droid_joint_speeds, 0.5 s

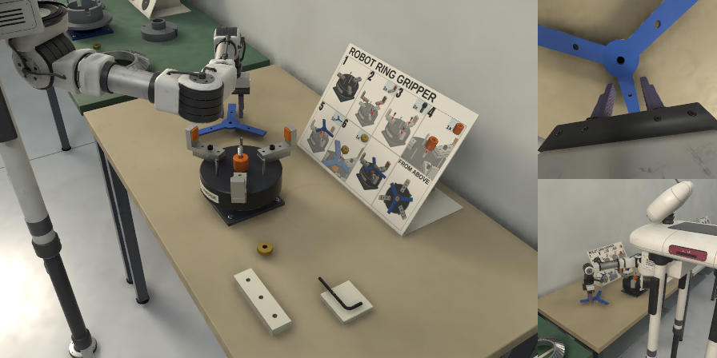R joints 53 85 -95 112 83 -87 0, 697 25 27, 1 0 -100, -86 51 -1, 44. Torso joints 680. Base. Camera 102 -1162 796, 41 68 -61, 86 -52 1

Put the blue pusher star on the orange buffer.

[0.00, -0.01, -0.01, -0.01, -0.01, 0.00, 0.00, 0.96, 0.000, 0.000, 0.000, 0.000]
